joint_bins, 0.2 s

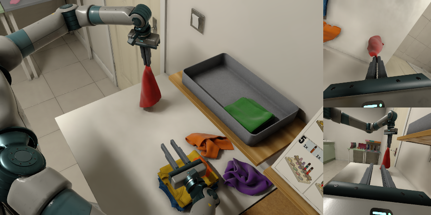R joints 58 63 -91 96 2 52 -123, 543 -195 225, 9 100 -3, 100 -9 0, 30. L joints 85 33 -75 91 76 -102 91, 692 209 299, 13 9 -99, -59 81 -1, 5. Torso joints 781. Base. Camera 174 -720 1115, 37 58 -73, 84 -54 0

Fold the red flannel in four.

127 128 128 128 128 128 128 60 143 129 115 136 147 131 164 14 129 128 128 128
